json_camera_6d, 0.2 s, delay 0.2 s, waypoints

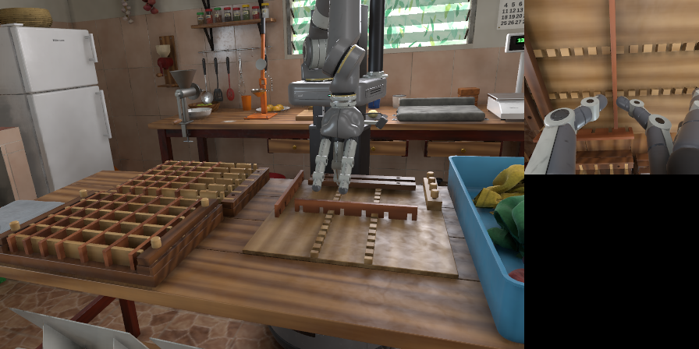R 202 4 954, 6 95 31, -41 30 -86, 14, tips 0 -20 176, 30 125 157, 0 18 178, -30 125 157. Base. Camera 418, -6 -95 -30
{"arm": {"position": [0.202, 0.004, 0.954], "rotation": [0.910, 0.078, -0.407, -0.411, 0.301, -0.861], "gripper": 0.014, "thumb": [0.000, -0.020, 0.176], "index": [0.030, 0.125, 0.157], "middle": [0.000, 0.018, 0.178], "ring": [-0.030, 0.125, 0.157]}, "base": [0.000, 0.000, 0.000]}

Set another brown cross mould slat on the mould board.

{"arm": {"position": [0.229, 0.038, 0.949], "rotation": [0.942, 0.045, -0.332, -0.330, 0.302, -0.894], "gripper": 0.014, "thumb": [0.000, -0.020, 0.176], "index": [0.030, 0.125, 0.157], "middle": [0.000, 0.018, 0.178], "ring": [-0.030, 0.124, 0.157]}, "base": [0.000, 0.000, 0.000]}
